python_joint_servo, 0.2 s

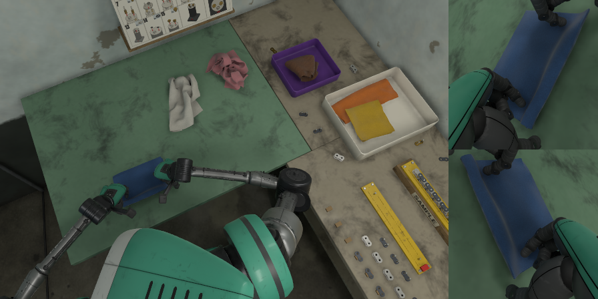R joints 37 46 -60 114 39 -65 26, 415 -91 840, -11 -8 -99, 82 56 -13, 26, tips 15 19 124, 15 75 125, 6 44 75, -10 40 66, -21 39 60. L joints 44 46 -67 114 39 -63 31, 416 81 842, -11 8 -99, -82 55 13, 27, tips 15 -18 124, 15 -76 125, 6 -43 74, -10 -41 66, -22 -40 59. Torso joints 312. Base. Camera -13 -105 2042, 35 -17 -92, -44 -90 0
right.servo_j([0.653, 0.797, -1.044, 1.993, 0.678, -1.131, 0.456])
right.gripper.move(0.026)
right.move_thumb(0.015, 0.019, 0.124)
right.move_index(0.015, 0.075, 0.125)
right.move_middle(0.006, 0.044, 0.075)
right.move_ring(-0.010, 0.040, 0.066)
right.move_little(-0.021, 0.039, 0.060)
left.servo_j([0.770, 0.802, -1.176, 1.985, 0.686, -1.104, 0.545])
left.gripper.move(0.027)
left.move_thumb(0.015, -0.018, 0.124)
left.move_index(0.015, -0.076, 0.125)
left.move_middle(0.006, -0.043, 0.074)
left.move_ring(-0.010, -0.041, 0.066)
left.move_little(-0.022, -0.040, 0.059)
torso.move(0.312)
base.move(0.000, 0.000, 0.000)

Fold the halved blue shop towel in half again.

right.servo_j([0.638, 0.811, -1.046, 2.021, 0.667, -1.136, 0.472])
right.move_middle(0.006, 0.043, 0.074)
left.servo_j([0.756, 0.812, -1.181, 2.010, 0.673, -1.112, 0.560])
left.move_index(0.015, -0.077, 0.125)
left.move_little(-0.021, -0.040, 0.059)
